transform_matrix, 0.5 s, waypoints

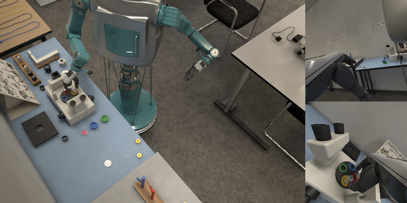R 352 -243 145, 0 0 -100, 78 -63 0, 20, tips 15 23 124, 15 71 125, 6 44 74. L 45 399 150, 46 -58 -67, -83 -1 -55, 96, tips 15 12 123, 21 -106 124, 4 -106 125. Base. Camera 1150 403 1471, -54 -10 -84, -27 96 6
right matrix: 0.627 0.779 0.000 0.352 0.779 -0.627 0.004 -0.243 0.003 -0.003 -1.000 0.145; gripper: 0.020; thumb: 0.015 0.023 0.124; index: 0.015 0.071 0.125; middle: 0.006 0.044 0.074
left matrix: -0.313 -0.832 0.457 0.045 -0.815 -0.012 -0.580 0.399 0.488 -0.554 -0.674 0.150; gripper: 0.096; thumb: 0.015 0.012 0.123; index: 0.021 -0.106 0.124; middle: 0.004 -0.106 0.125
base: 0.000 0.000 0.000

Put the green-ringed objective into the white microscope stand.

right matrix: 0.638 0.770 0.000 0.363 0.770 -0.638 0.005 -0.341 0.003 -0.003 -1.000 0.200; gripper: 0.019; thumb: 0.014 0.022 0.124; index: 0.015 0.070 0.125
